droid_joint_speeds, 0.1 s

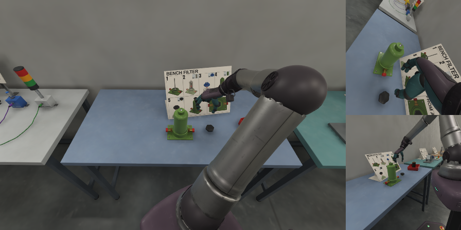R joints 76 35 32 89 23 62 -100, 427 -299 186, 0 1 -100, 76 65 1, 60, tips 15 9 124, 23 84 125, 7 84 125, -10 40 66, -21 39 60. Torso joints 716. Base. Camera 12 114 742, 60 -32 -73, -47 -88 0

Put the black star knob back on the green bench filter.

[0.07, 0.44, -0.11, 0.01, -0.04, -0.39, -0.26, 0.37, 0.000, 0.000, 0.000, 0.000, 0.000, 0.000, 0.000, 0.000, 0.000, 0.000, 0.000, 0.000, 0.000, 0.000, 0.000, 0.000, 0.000, 0.000, 0.00]
